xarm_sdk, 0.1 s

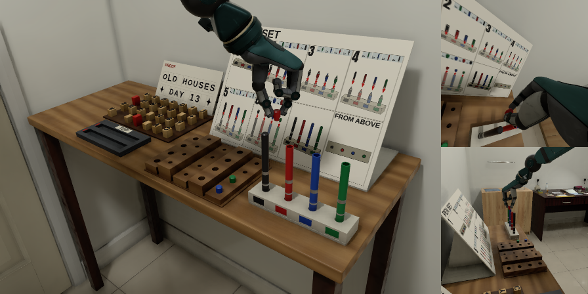R 685 -199 990, 0 0 -100, 94 -33 0, 2, tips 15 34 124, 16 58 126, 6 44 66. Camera 322 -692 1257, 39 78 -48, 88 -48 -7
arm.set_servo_cartesian([684.8, -198.6, 990.4, -180.0, -0.2, 70.7])
arm.set_gripper_position(20)
arm.move_thumb(15.5, 33.6, 124.3)
arm.move_index(16.1, 57.7, 125.7)
arm.move_middle(6.3, 43.9, 65.8)

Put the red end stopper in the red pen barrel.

arm.set_servo_cartesian([677.6, -230.1, 987.9, -179.8, 0.0, 68.3])
arm.set_gripper_position(1)
arm.move_thumb(16.3, 40.2, 122.4)
arm.move_index(16.9, 50.8, 123.7)
arm.move_middle(6.2, 43.8, 66.1)
